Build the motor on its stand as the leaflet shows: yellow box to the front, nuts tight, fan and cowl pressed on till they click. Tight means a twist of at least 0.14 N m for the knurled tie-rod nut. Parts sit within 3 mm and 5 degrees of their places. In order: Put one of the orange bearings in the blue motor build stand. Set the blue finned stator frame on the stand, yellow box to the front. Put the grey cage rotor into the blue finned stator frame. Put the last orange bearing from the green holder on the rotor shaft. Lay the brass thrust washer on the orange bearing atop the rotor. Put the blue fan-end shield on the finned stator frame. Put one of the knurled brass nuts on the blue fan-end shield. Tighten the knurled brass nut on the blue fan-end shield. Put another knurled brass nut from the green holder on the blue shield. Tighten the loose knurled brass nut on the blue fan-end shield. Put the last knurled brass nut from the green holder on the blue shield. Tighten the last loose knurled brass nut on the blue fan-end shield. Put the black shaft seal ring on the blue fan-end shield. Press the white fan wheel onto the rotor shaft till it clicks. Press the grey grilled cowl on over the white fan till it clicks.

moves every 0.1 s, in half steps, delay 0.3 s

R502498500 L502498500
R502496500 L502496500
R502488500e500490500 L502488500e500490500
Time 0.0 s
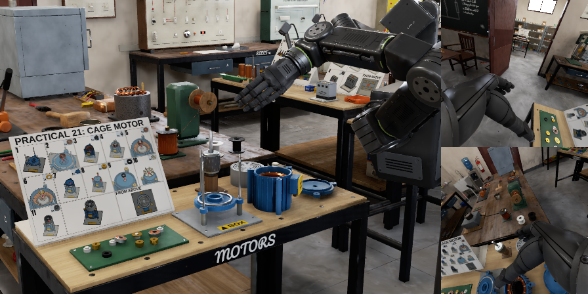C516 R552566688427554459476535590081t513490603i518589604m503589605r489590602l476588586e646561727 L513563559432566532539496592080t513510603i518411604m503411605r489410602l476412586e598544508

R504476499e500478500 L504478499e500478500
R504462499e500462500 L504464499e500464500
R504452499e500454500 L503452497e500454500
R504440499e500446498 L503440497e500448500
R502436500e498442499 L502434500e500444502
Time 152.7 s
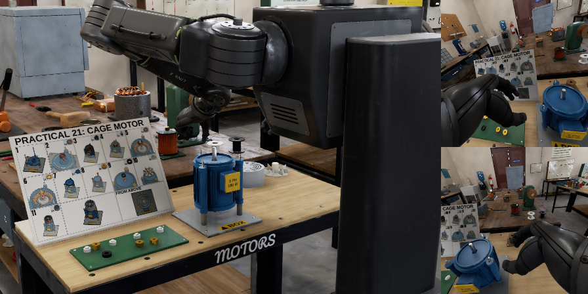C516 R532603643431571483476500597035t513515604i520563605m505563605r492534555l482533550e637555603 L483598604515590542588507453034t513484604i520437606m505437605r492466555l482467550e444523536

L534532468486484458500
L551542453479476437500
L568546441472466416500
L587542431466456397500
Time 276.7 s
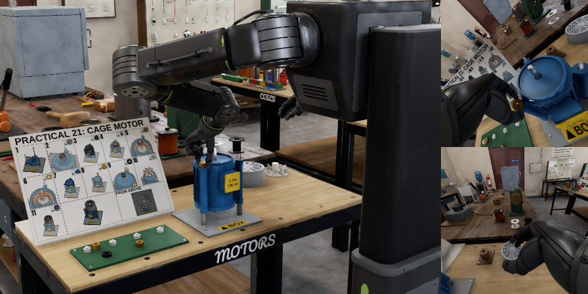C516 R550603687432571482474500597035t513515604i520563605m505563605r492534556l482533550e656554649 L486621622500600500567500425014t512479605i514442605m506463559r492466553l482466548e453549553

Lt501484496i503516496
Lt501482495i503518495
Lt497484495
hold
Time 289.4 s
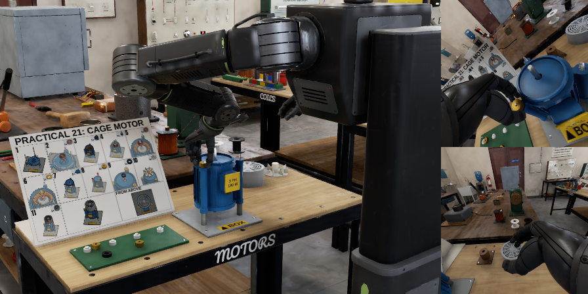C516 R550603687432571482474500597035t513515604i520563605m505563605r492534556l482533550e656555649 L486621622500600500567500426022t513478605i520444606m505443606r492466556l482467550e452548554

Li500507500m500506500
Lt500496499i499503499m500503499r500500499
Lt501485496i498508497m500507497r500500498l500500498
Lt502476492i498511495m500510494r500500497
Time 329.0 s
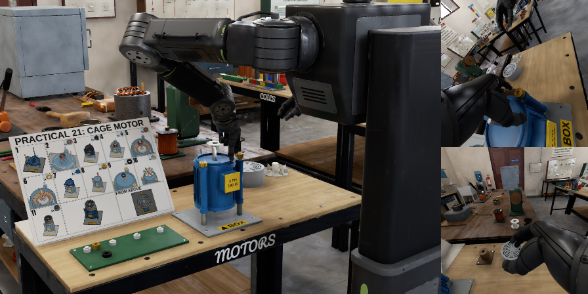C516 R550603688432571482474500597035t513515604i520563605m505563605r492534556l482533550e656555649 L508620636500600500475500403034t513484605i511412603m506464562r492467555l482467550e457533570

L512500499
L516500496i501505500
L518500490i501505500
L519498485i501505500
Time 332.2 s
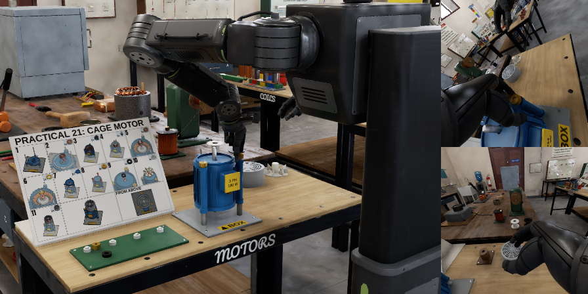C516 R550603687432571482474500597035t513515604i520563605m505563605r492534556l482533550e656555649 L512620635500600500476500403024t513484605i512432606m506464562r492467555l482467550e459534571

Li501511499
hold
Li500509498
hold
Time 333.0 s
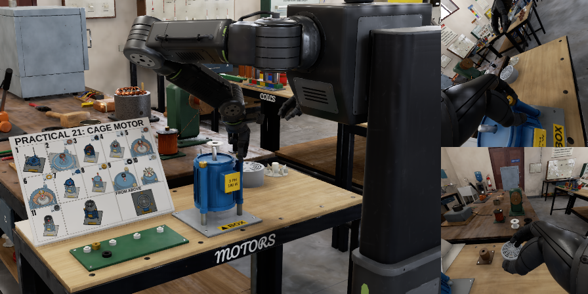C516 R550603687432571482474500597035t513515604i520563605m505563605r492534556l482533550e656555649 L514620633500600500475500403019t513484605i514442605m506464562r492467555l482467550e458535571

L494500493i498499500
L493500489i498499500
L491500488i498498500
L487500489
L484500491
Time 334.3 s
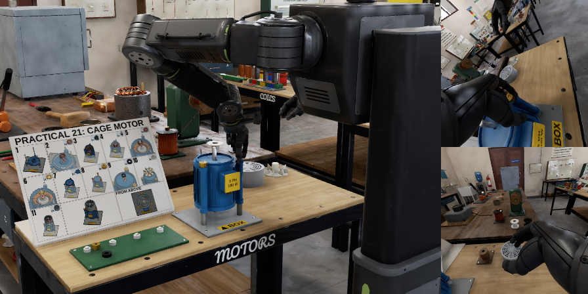C516 R551603687431570482474500597035t513515604i520563605m505563605r492534556l482533550e656555649 L513620632501600500473500404021t513484605i517436606m506464562r492467555l482467550e457534569

L471502523i491501499
L472502523i490499499
L474502522i489497499
L478502520
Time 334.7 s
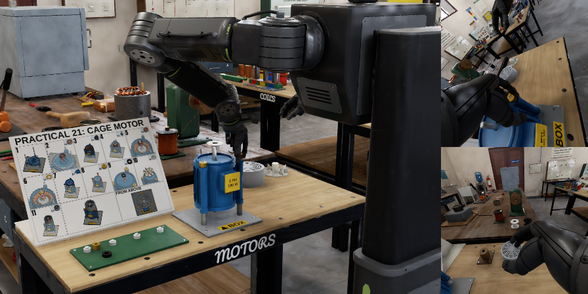C516 R551602686431570482474499597035t513515604i520563605m505563605r492534556l482533550e656556649 L513620633501600500472500404019t513484605i518442605m506464562r492467555l482467550e458534570

L481502517i488494499
L483502514i488492499
L486502509i488490499
L486502503i487489499
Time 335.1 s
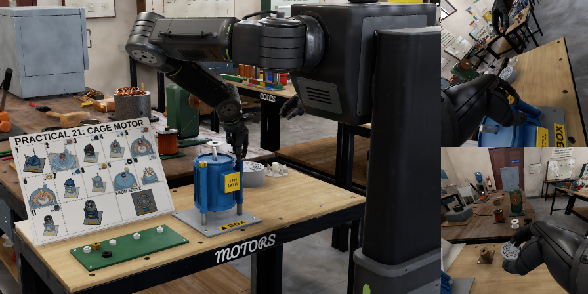C516 R551602686431570482474499597035t513515604i520563605m505563605r492534556l482533550e655556650 L513620634502600500472500404017t513484605i516444605m506464562r492467555l482467550e458534571

L487500499i488487499
L488500494i488486499
L490500492i488486499
L489500490i488487499
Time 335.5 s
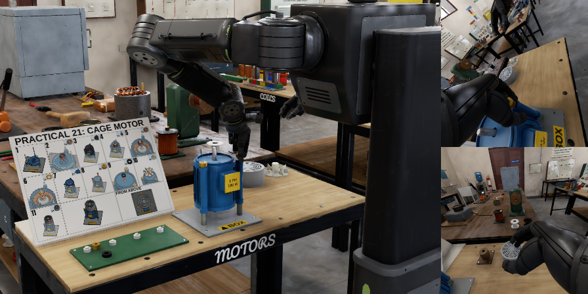C516 R551603686431571482474500597035t513515604i520563605m505563605r492534556l482533550e655556650 L515620634501600500474500404017t513484605i512444604m506464562r492467555l482467550e458535571

L489502490i489488498
L488502491i489490498
L486502491i490495498e497496495
L482500492i491499499
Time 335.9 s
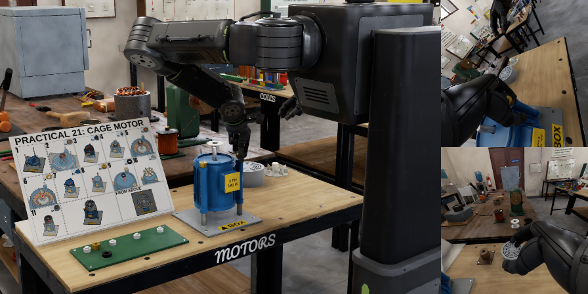C516 R550603687432571482474500597035t513515604i520563605m505563605r492534556l482533550e655555650 L515620633501600500474500403022t513484605i511435605m506464562r492467555l482467550e458536570

L478500495i493505499
L477500497i494510499
L476500502i495515499
L476500503i497520500
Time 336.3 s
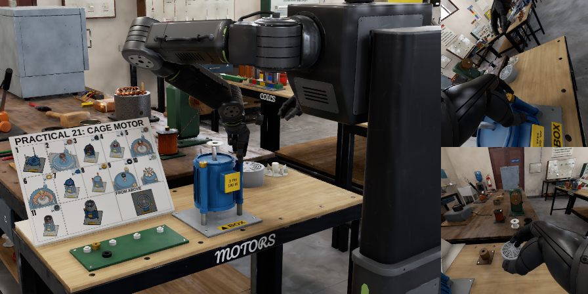C516 R550603687432571482474500597035t513515604i520563605m505563605r492534556l482533550e656555649 L513620632500600500475500403029t513484605i510422605m506464562r492467555l482467550e457535569

L478500503i498523499
L484500504i499524499
L491500504i500523498
L497500507i500521497
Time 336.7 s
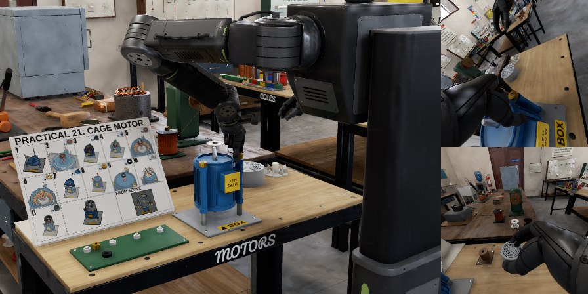C516 R550603687432571482474500597035t513515604i520563605m505563605r492534556l482533550e656555649 L510620633500600500475500403028t513484605i510423605m506464562r492467555l482467550e457534568

L501500506i500517497
L506498507
L509498504i499508498
L515498501i498505499
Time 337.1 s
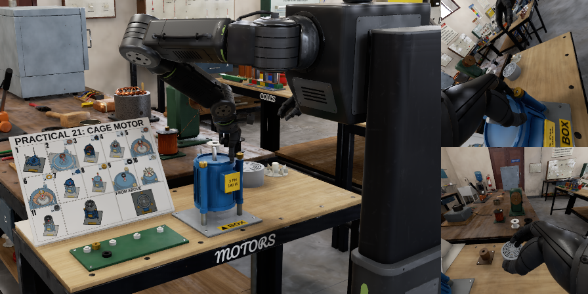C516 R550603687432571482474500597035t513515604i520563605m505563605r492534556l482533550e656555649 L508620635500600500476500403019t513484605i512441604m506464562r492467555l482467550e457534569

L518498498i498502499
L523498493i498500500
L526498490i497499500
L529498485i497499500
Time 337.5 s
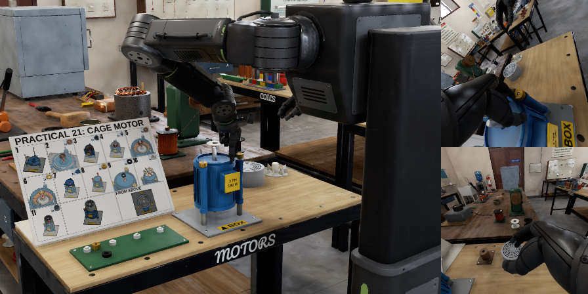C516 R549603687432571482474500597035t513515604i520563605m505563605r492534556l482533550e656555649 L508620637500600500476500403017t513484605i513446604m506464562r492467555l482467550e458534571

L531498483i498501499
L524500478
L515500478i500510498
Li500511499
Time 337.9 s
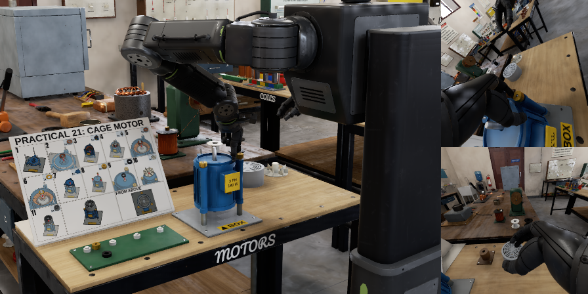C516 R549603687432571482474500597035t513515604i520563605m505563605r492534556l482533550e656555649 L511620636500600501477501403023t513484605i511434606m506464562r492467555l482467550e458535571

Li500512499
Li501512499
Li501513498
Li501513498
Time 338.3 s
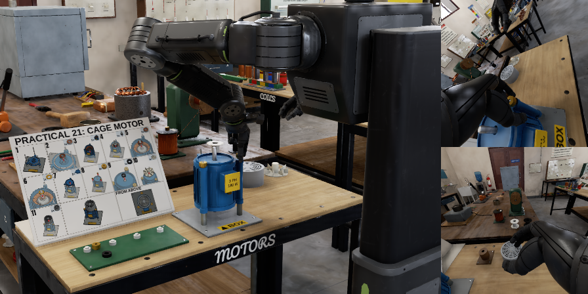C516 R550603687432571482474500597035t513515604i520563605m505563605r492534556l482533550e656555649 L514620634500600500475500403023t513484605i511433605m506464562r492467555l482467550e458536571

hold
Li500511498
hold
Li500510498
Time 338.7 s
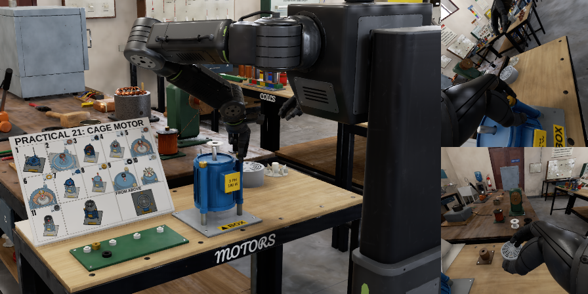C516 R550603687432571482474500597035t513515604i520563605m505563605r492534556l482533550e656555649 L514620634500600500475500403021t513484605i512437605m506464562r492467555l482467550e458536571

hold
L492500492
L491498488
L490498484i500510498
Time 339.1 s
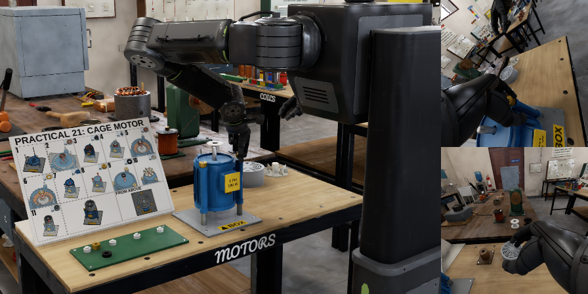C516 R550603687432571482474500597035t513515604i520563605m505563605r492534556l482533550e656555649 L515620634500600500475500403021t513484605i512438605m506464562r492467555l482467550e458536571

L486498485
L483498490
L482498494i500502500
L483500498i499498501e500490500
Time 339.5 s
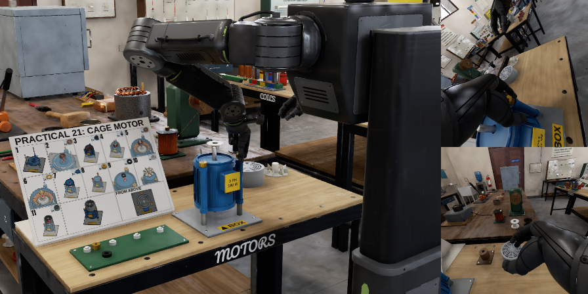C516 R550603687432571482474500597035t513515604i520563605m505563605r492534556l482533550e656555649 L514620632500600500475500403019t513484605i513442605m506464562r492467555l482467550e457536569

L484500502i499495501
L485500506i499493502
L484500510i499490502
L483500514i498488502
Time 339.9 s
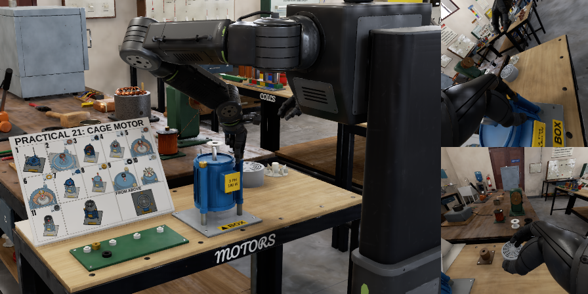C516 R550603687432571482474500597035t513515604i520563605m505563605r492534556l482533550e656555649 L511620631500600500475500403016t513484605i513448604m506464562r492467555l482467550e457535568

L485500516i498485502
L492502518i498483502
L498502517i498481502
L506502515i498480501
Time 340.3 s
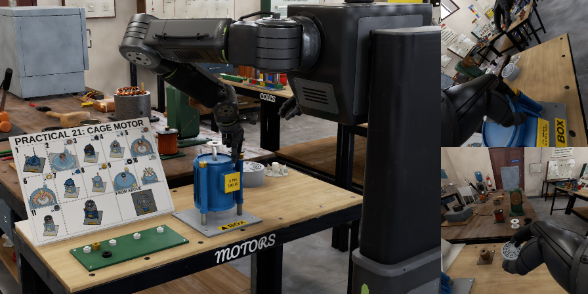C516 R550603686432571482474500597035t513515604i520563605m505563605r492534556l482533550e656555649 L509620633500600500475500403015t513484605i514449604m506464562r492467555l482467550e457533568

L511500510i499486500
L511498504i501499500
L512498499i501507500
L513498495i501509500
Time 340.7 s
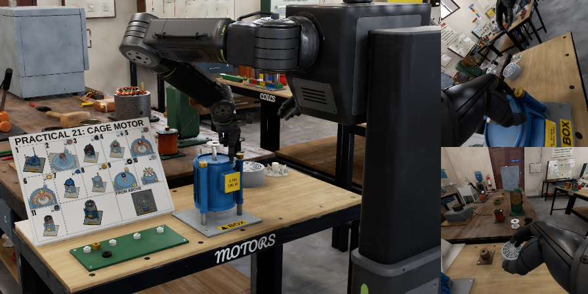C516 R550603687432571482474500597035t513515604i520563605m505563605r492534556l482533550e656555649 L508620636500600500476500403025t513484605i511430605m506464562r492467555l482467550e458533570

L515498492i501506500
L516500490i501505500
L517500486i501506500
L516500482i501507500
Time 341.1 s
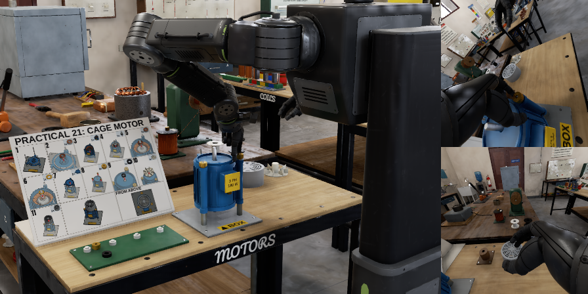C516 R550603687432571482474500597035t513515604i520563605m505563605r492534556l482533550e656555649 L510620636500600500476500403023t513484605i512433605m506464562r492467555l482467550e458534571

L513498478i502509499
L508500480i502510499
L503500479i502512499
L496500482i501512499
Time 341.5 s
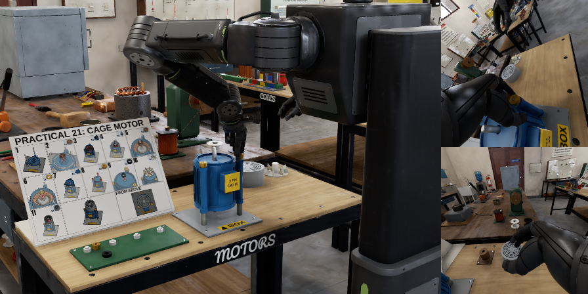C516 R550603687432571482474500597035t513515604i520563605m505563605r492534556l482533550e656555649 L513620635500600500476500403024t513484605i512431606m506464562r492467555l482467550e458535571

L492500483
L487500489i499508498
L484500493i499504499
L483500498i499501499
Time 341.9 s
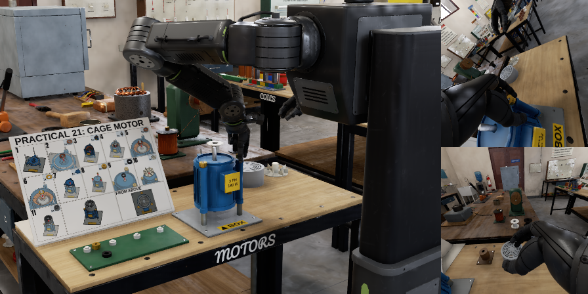C516 R550603687432571482474500597035t513515604i520563605m505563605r492534556l482533550e656555649 L514620632500600500475500403020t513484605i514439605m506464562r492467555l482467550e457536570

L480500503i498498500
L481500506i498495501
L480498511i498492502
L482500512i497489502
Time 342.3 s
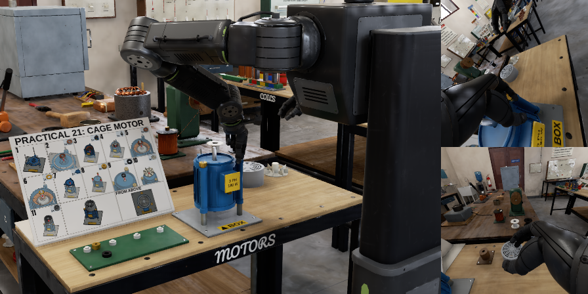C516 R550603687432571482474500597035t513515604i520563605m505563605r492534556l482533550e656555649 L512620631500600500475500403016t513484605i514447604m506464562r492467555l482467550e457535568

L485500516i497486502e505486511
L491502516i497484502e507490513
L496502517i497481502
L504502516i498480502
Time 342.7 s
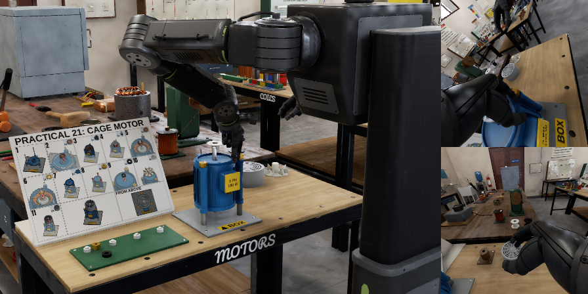C516 R550603686432571482474500597035t513515604i520563605m505563605r492534556l482533550e656555649 L509620633500600500475500403015t513484605i513449603m506464562r492467555l482467550e457534568

L511500510i499484501
L512498506i500496500
L512498499i501506500
L511498495i501509500
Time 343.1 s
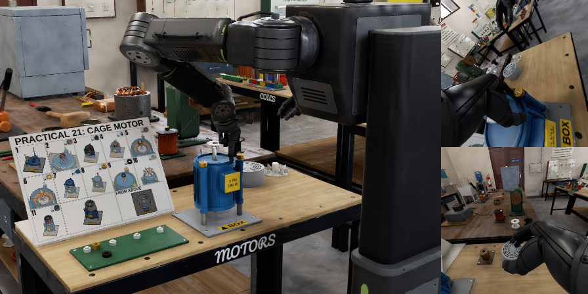C516 R550603687432571482474500597035t513515604i520563605m505563605r492534556l482533550e656555649 L508620636500600500476500403024t513484605i511431605m506464562r492467555l482467550e458533570

L513498493i501507500
L513498493i501505500
Li502506500
hold
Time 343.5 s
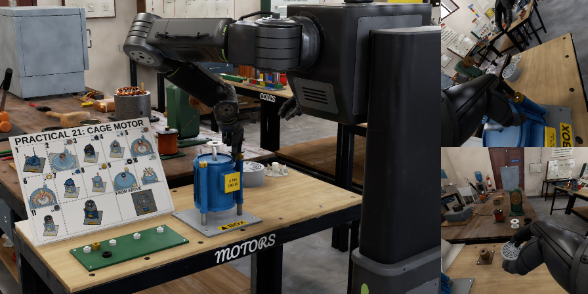C516 R550603687432571482474500597035t513515604i520563605m505563605r492534556l482533550e656555649 L510620636500600500476500403023t513484605i511433606m506464562r492467555l482467550e459534571

Li502507499
Li502508499
Li502509499
Li501510499
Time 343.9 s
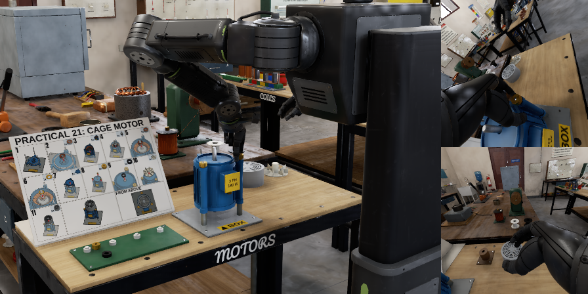C516 R550603687432571482474500597035t513515604i520563605m505563605r492534556l482533550e656555649 L511620636500600500476500403023t513484605i512433606m506464562r492467555l482467550e459534572

Li501510499
L502500491i501511499
L505500486i501512498
L508500482
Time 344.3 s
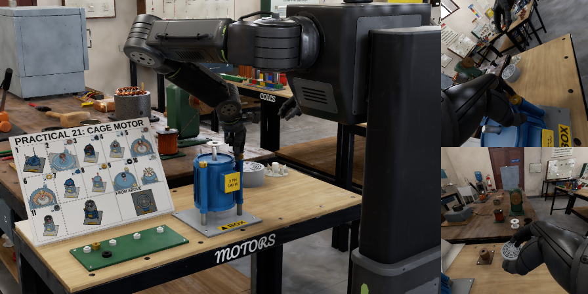C516 R550603687432571482474500597035t513515604i520563605m505563605r492534556l482533550e656555649 L512620636500600500476500403023t513484605i513434606m506464562r492467555l482467550e459534572

L509500477i502513498
L507500478i502515498
L503500479
L497500480i500515498
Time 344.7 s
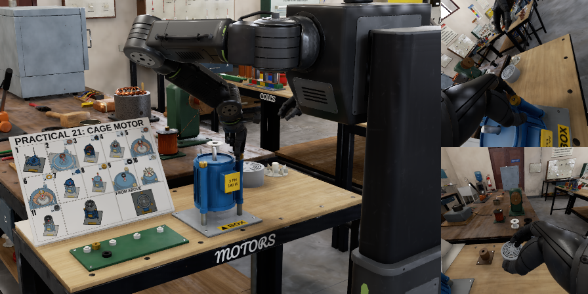C516 R550603687432571482474500597035t513515604i520563605m505563605r492534556l482533550e656555649 L513620635500600500476500403023t513484605i512433605m506464562r492467555l482467550e458535571

L491500486i500511498
L489500490i499504499
L491498496i499493501
L489498498i499490502
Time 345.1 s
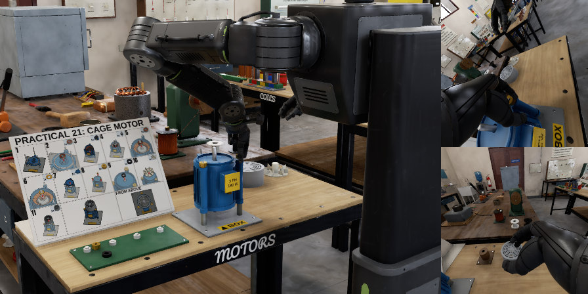C516 R550603687432571482474500597035t513515604i520563605m505563605r492534556l482533550e656555649 L514620632500600500475500403017t513484605i514446604m506464562r492467555l482467550e458536569

L486498501i499489502
L483498506i498488502
L480498513i498487501
L481500517i497485501
